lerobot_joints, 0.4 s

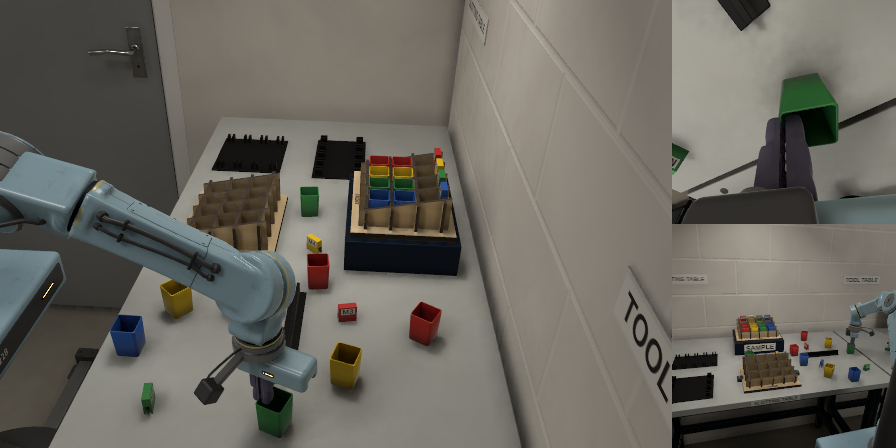R joints 32 54 28 68 -46 75 -92, 668 -204 59, 0 0 -100, 93 -38 0, 2. Torso joints 489. Base. Camera 782 -785 731, -2 83 -55, 100 4 2
{"j1.pos": 32.4, "j2.pos": 53.7, "j3.pos": 27.9, "j4.pos": 68.4, "j5.pos": -45.6, "j6.pos": 74.8, "j7.pos": -92.3, "grip.pos": 3, "t1.pos": 488.6, "forward.pos": 0.0, "left.pos": 0.0, "turn_left.pos": 0.0}

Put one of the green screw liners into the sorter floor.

{"j1.pos": 32.2, "j2.pos": 52.9, "j3.pos": 28.0, "j4.pos": 68.2, "j5.pos": -45.6, "j6.pos": 75.8, "j7.pos": -92.7, "grip.pos": 0, "t1.pos": 488.6, "forward.pos": 0.0, "left.pos": 0.1, "turn_left.pos": 0.0}
